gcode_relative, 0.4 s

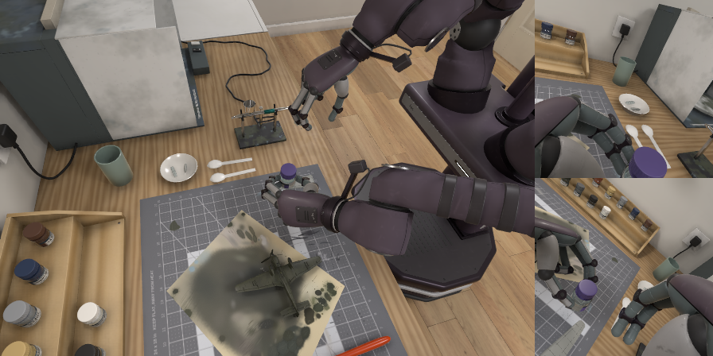R 576 -1 174, 0 -1 -100, 99 10 0, 45, tips 15 12 140, 23 71 141, 6 72 140, -9 32 70, -22 31 62. L 670 82 86, -8 -83 -55, -100 9 1, 30, tips 16 -17 140, 24 -62 140, 6 -61 141, -10 -36 58, -23 -36 52. Camera 827 453 634, -17 -57 -80, -97 26 2

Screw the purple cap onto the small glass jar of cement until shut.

T1 G91 G1 X-0.5 Y-83.4 Z20.2 A0.5 B-0.2 C4.1 S44.5
T2 G91 G1 X91.4 Y-17.5 Z0.2 A0.0 B0.0 C10.1 S14.2
